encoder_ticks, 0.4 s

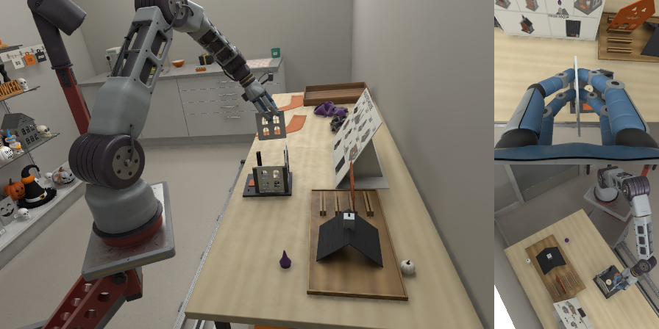R joints -47 40 89 139 -51 5, 723 390 275, 45 -26 -85, -39 -92 7, 0, tips 18 -7 146, 18 6 146, -18 6 146, -18 -7 146. Torso joints 558. Base. Camera 358 -757 702, 18 87 -46, 96 -26 -12
1513,2507,3058,3633,1468,2107,0,18,-7,146,18,6,146,-18,6,146,-18,-7,146,558,0,0,2048

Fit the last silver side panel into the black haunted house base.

1507,2554,3043,3629,1471,2152,0,18,5,139,18,-11,136,-18,-13,137,-18,11,137,558,0,0,2048
